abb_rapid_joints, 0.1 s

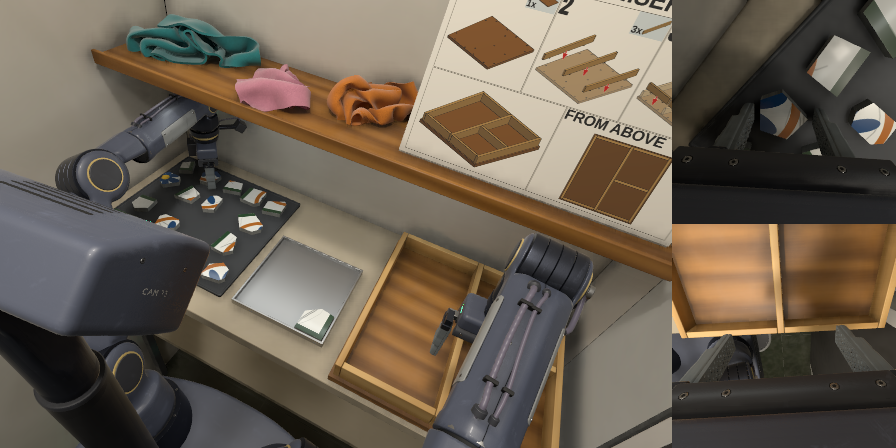R joints 1 -14 -2 86 -21 105 -9, 279 -361 173, 0 0 -100, 0 -100 0, 110. L joints 16 40 21 49 -33 93 -52, 582 354 23, 0 0 -100, -78 -63 0, 63. Torso joints 305. Base. Camera -87 -225 717, 68 21 -70, 41 -91 12
T_ROB_R: MoveAbsJ [1.2,-13.7,-2.2,86.2,-21.3,105.2,-9.3], vmax, fine, tool0;
T_ROB_R: g_MoveTo 110.0;
T_ROB_L: MoveAbsJ [16.1,39.8,21.3,48.5,-33.4,93.0,-52.3], vmax, fine, tool0;
T_ROB_L: g_MoveTo 63.5;
Set_torso [304.6];
Set_base [0.0,0.0,0.0];

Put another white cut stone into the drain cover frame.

T_ROB_L: MoveAbsJ [16.0,39.7,21.3,48.6,-33.4,93.1,-52.3], vmax, fine, tool0;
T_ROB_L: g_MoveTo 59.5;
